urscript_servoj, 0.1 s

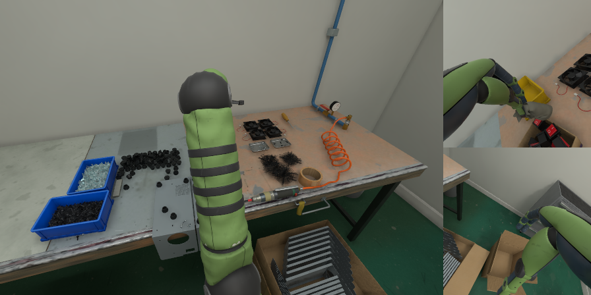R joints -77 27 -47 88 -20 53 40, 561 42 1075, 0 0 -100, 100 0 0, 118, tips 15 -28 141, 23 110 144, 6 110 144. L joints -77 -7 -148 93 -65 7 55, 243 948 948, 7 36 -93, -27 -89 -37, 1, tips 14 -27 146, 24 -42 144, 6 -44 143. Torso joints 285. Camera -5 86 1413, 21 77 -60, 96 -27 0
servoj([-1.3427, 0.4763, -0.8141, 1.5359, -0.3555, 0.9251, 0.7003]) # right
rq_move(0) # right
set_thumb([0.015, -0.028, 0.141]) # right
set_index([0.023, 0.110, 0.144]) # right
set_middle([0.006, 0.110, 0.144]) # right
servoj([-1.3370, -0.1189, -2.5771, 1.6183, -1.1360, 0.1253, 0.9549]) # left
rq_move(252) # left
set_thumb([0.014, -0.027, 0.146]) # left
set_index([0.024, -0.042, 0.144]) # left
set_middle([0.006, -0.044, 0.143]) # left
set_torso([0.285])

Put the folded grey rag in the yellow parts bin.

servoj([-1.3824, -0.1647, -2.5886, 1.5599, -1.3590, 0.2057, 1.1997]) # left
rq_move(255) # left
set_thumb([0.016, -0.037, 0.146]) # left
set_index([0.021, -0.036, 0.142]) # left
set_middle([0.006, -0.041, 0.142]) # left
